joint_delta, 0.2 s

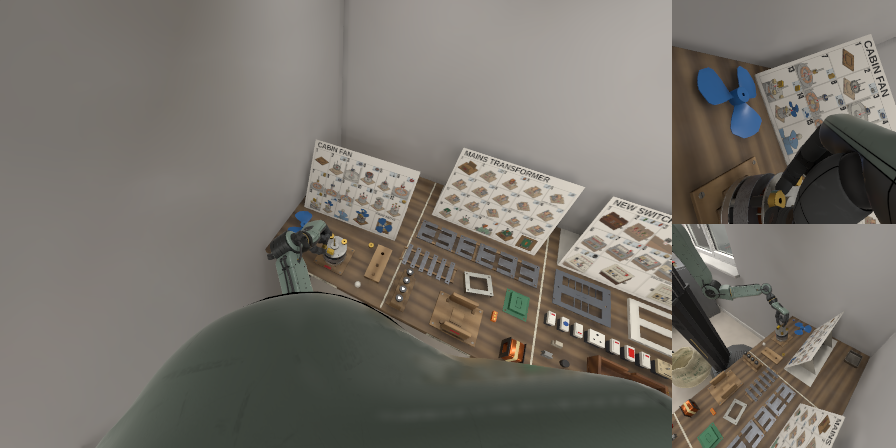R joints 0 3 90 -37 -67 20, 565 -121 108, -17 -41 -90, 93 -37 -1, 6, tips 20 38 148, 21 73 150, 8 52 78, -13 49 70. Torso joints 834. Base. Head -17 57. Camera 96 -21 1001, 52 -16 -84, -30 -95 0

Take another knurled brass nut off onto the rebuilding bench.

R506490515514520471494t500511497i502487496m500501498r500501498 B500500500
